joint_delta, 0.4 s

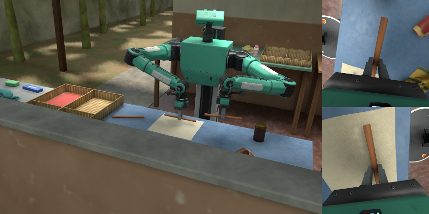R joints 97 20 -112 110 89 -69 -1, 480 -22 33, 0 0 -100, -100 0 0, 16. L joints 77 52 -73 111 85 -99 -22, 548 258 132, 0 0 -100, 98 19 0, 16. Torso joints 557. Base. Camera 2157 549 903, -84 -35 -41, -40 92 2

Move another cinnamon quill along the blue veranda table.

R490497494496488507502497 L496491495513498509463497 T501 B500500500
